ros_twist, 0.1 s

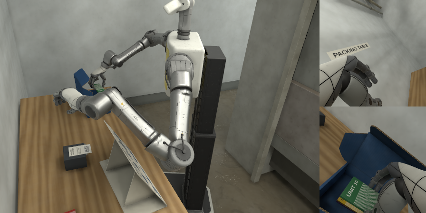R 596 -357 162, 0 0 -100, 87 50 0, 50, tips 13 14 134, 26 80 135, 7 81 135, -11 47 60. L 543 397 441, 53 -36 -77, -63 44 -64, 34, tips 15 -26 134, 25 -76 136, 6 -76 135, -11 -76 131. Base. Camera 163 1339 1009, -1 -87 -50, -100 -2 5

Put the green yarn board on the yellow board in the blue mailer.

right_twist: {linear: {x: 0.060, y: 0.026, z: -0.153}, angular: {x: 0.00, y: 0.00, z: 0.00}}
right_gripper: {position: 0.035}
right_thumb: {thumb_x: 0.000, thumb_y: 0.000, thumb_z: 0.000}
right_index: {index_x: 0.000, index_y: 0.000, index_z: 0.000}
right_middle: {middle_x: 0.000, middle_y: 0.000, middle_z: 0.000}
right_ring: {ring_x: 0.000, ring_y: 0.000, ring_z: 0.000}
left_twist: {linear: {x: 0.000, y: 0.000, z: 0.000}, angular: {x: 0.00, y: 0.00, z: 0.00}}
left_gripper: {position: 0.034}
left_thumb: {thumb_x: 0.000, thumb_y: 0.000, thumb_z: 0.000}
left_index: {index_x: 0.000, index_y: 0.000, index_z: 0.000}
left_middle: {middle_x: 0.000, middle_y: 0.000, middle_z: 0.000}
left_ring: {ring_x: 0.000, ring_y: 0.000, ring_z: 0.000}
cmd_vel: {linear: {x: 0.000, y: 0.000}, angular: {z: 0.00}}
